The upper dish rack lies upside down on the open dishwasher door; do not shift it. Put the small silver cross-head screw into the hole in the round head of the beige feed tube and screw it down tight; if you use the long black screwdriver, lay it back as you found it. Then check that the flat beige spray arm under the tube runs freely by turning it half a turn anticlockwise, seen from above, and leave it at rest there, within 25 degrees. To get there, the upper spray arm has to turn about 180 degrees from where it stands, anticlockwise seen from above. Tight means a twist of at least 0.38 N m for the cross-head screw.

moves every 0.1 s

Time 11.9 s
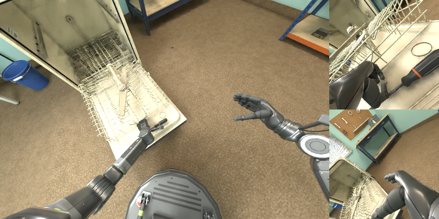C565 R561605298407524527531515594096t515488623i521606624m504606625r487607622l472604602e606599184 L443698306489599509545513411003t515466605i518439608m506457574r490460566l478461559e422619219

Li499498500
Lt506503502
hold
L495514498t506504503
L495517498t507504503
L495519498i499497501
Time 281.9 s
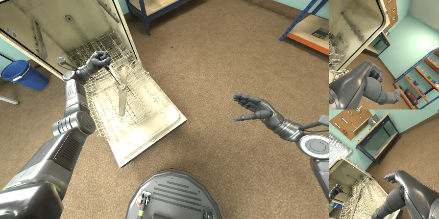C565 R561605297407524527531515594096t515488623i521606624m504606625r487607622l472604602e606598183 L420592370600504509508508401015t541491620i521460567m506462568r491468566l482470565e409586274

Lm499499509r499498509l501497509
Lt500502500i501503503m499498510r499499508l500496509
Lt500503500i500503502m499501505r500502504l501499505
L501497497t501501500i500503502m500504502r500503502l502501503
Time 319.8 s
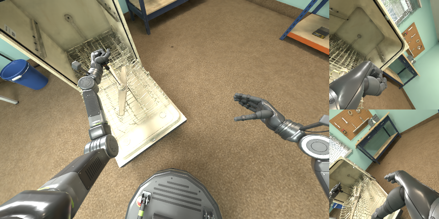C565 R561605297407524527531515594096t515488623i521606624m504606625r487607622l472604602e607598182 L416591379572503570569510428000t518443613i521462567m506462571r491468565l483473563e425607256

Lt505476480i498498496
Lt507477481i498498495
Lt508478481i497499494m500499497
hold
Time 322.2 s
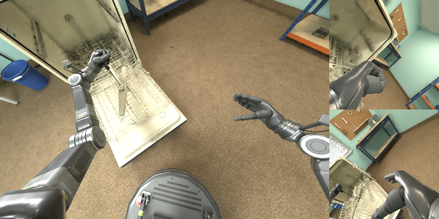C565 R561605297407524527531515594096t515488623i521606624m504606625r487607622l472604602e606598183 L419592375592505538538510408000t519437608i520460568m506461571r491468566l483473563e414599264

hold
hold
L501511495498509498500
L503511492498517498500
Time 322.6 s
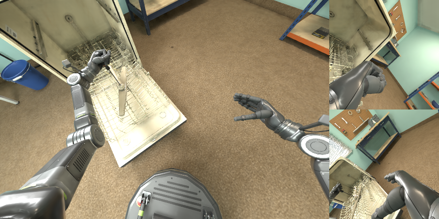C565 R561605297407523527531515594096t515488623i521606624m504606625r487607622l472604602e606598183 L419592374595505531531510405000t519437608i520460568m506461571r491468566l483473563e414598265

L501511492498514498500
hold
hold
hold
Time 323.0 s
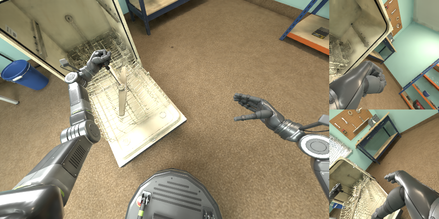C565 R561605297407524527531515594096t515488623i521606624m504606625r487607622l472604602e606598183 L420592373597505524523510403000t519437608i520459568m506461571r491468566l483473564e411594268

L501512494498510498500
L501512491498517498500
L500512492498514498500
L500512494
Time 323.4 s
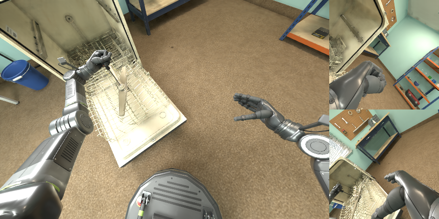C565 R561605297407524527531515594096t515488623i521606624m504606625r487607622l472604602e606598183 L420592370600505509508511401000t519437608i520459568m506461571r491468566l483473564e408585274

hold
hold
hold
Lt513519511i500502504m500501506r500499509l500498509
Lt514521512i500501505m500499508r500498509l500497509
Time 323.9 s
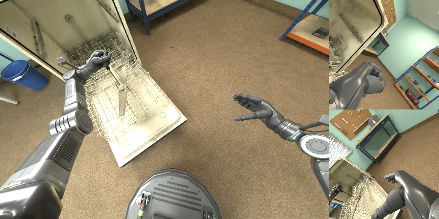C565 R561605297407524527531515594096t515488623i521606624m504606625r487607622l472604602e606598183 L420593370600505509508511401000t521439610i520460569m506461572r491468568l483473566e408584275

Li500501505m500498509r499498510l500497509
Lt506514505i500501505m500501506r500500506l500498507
Lt502506502i500502503m500503501r500503503l501500504
Lt500502501i500503502m500503498r501504502l501501502
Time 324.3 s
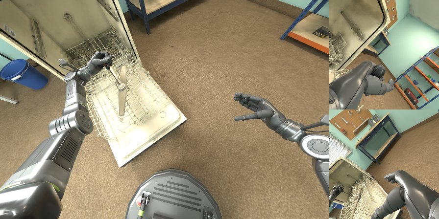C565 R561604296407524527531515594096t515488623i521606624m504606625r487607622l472604602e607598182 L420595369600504508507509401000t534461620i520462577m506462581r491467579l482470577e408584273

Li500503502m500502498r500503502l501501503
Lt499498500i500504502m500502500r500502503l500498506
Lm500502501r499500502l499496506
Lt499499500i500503502m500502501
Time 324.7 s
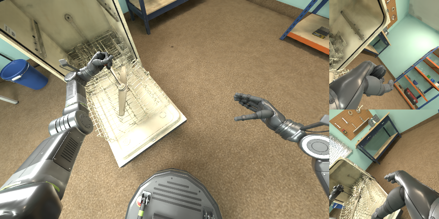C565 R561604296407524527531515594096t515488623i521606624m504606625r487607622l472604602e607598182 L420595369600503508507509401000t534461621i520465579m506465580r491470582l480470582e408584273

Lt499499501
Lt499499501
Lt499499501l500499500
Lt499499500
Lt499498500
L501500498t499498500i500502501
hold
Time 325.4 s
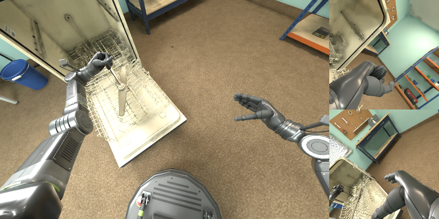C565 R561604297407524527531515594096t515488623i521606624m504606625r487607622l472604602e607598182 L420595369600503508507509401000t534466623i520466579m506466580r491469582l479468583e408584273

Lt499498500
Lt499498500
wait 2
L500498503500492500500t499497500
L499497506500483500500
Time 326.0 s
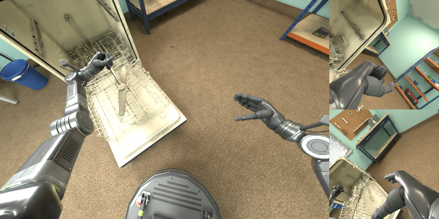C565 R561604297407524527531515594096t515488623i521606624m504606625r487607622l472604602e607598182 L420595370599503511511509401000t533467624i520467579m506466580r491469582l479468583e409587272

L499496506500479500500t499497500
L499494506500478500500t500497500
L497495510500472500500
L493497514500461500500
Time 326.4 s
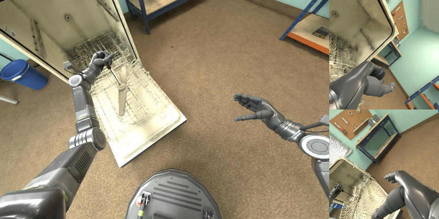C565 R561604297407524527531515594096t515488623i521606624m504606625r487607622l472604602e607598182 L419594374590504543542508410000t534469625i520467579m506466580r491469582l479468583e416601261

L490497514500458499500
L489495510501463499500
L488494508502468500500m500501500
L488494508501469500500
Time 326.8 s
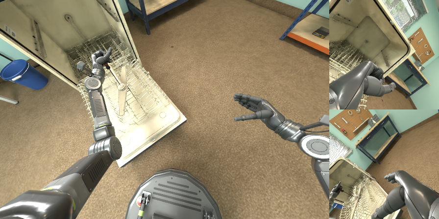C565 R561605297407524527531515594096t515488623i521606624m504606625r487607622l472604602e607598182 L413593381557503582582509443000t534469625i520467579m506466580r491469582l479468583e432609255

L486496507501464499500
L485498506500459499500
L487500504499458500500
L489500503499457500500e550442538
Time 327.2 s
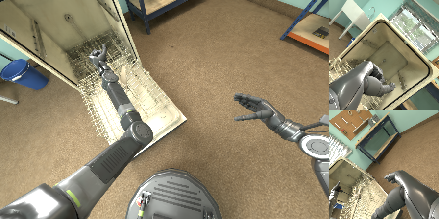C565 R561605297407524527531515594096t515488623i521606624m504606625r487607622l472604602e606598182 L403591383506502600599509494000t534469625i520467579m506467580r491469582l479468583e465596268

L489501501499460499500e516456531
L489502498498464498500e493470527
L489501497498468499500e476478526
L491500497499473499500e467481525
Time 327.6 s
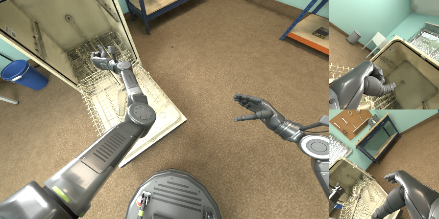C565 R561605297407524527531515594096t515488623i521606624m504606625r487607622l472604602e606598182 L397592382456502590590509543000t534469625i520467579m506467580r491469582l479468583e466583279

L494500498499484499500
hold
hold
L500499500500500500500
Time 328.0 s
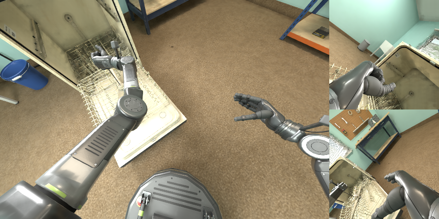C565 R561605296407524527531515594096t515488623i521606624m504606625r487607622l472604602e606598182 L395592381444503583583508556000t534469625i520467579m506467580r491469582l479468583e461580282

hold
L499498499
hold
hold
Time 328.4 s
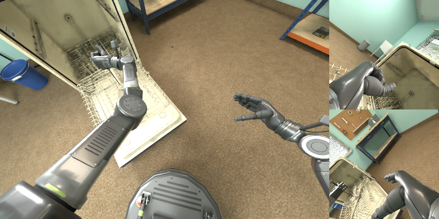C565 R561605296407524527531515594096t515488623i521606624m504606625r487607622l472604602e607598182 L395592381444503583583509556000t534469625i520467579m506467580r491469582l479468583e461579283

hold
hold
hold
L499499499
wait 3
Lt481494500i500500495m499500493r501502491l501503493
Lm499501492r501503489l502505491
Li500500494m500500492r501503490l502504491
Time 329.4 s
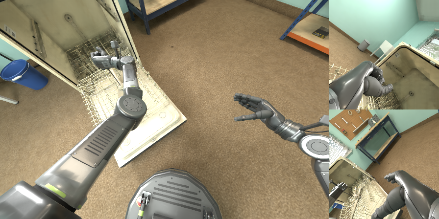C565 R561605296407524527531515594096t515488623i521606624m504606625r487607622l472604602e606598182 L395592382444503583583509556000t520467625i520466577m505467575r491471575l479471577e461579283

Li500499495m500499493r500500493l502503491
Lt497495498i500499495r500499495l502502490
Lt500496498i500499495m500499494r499498495l503502491
Lt503498499i500499495m501499494r499498496l503501491
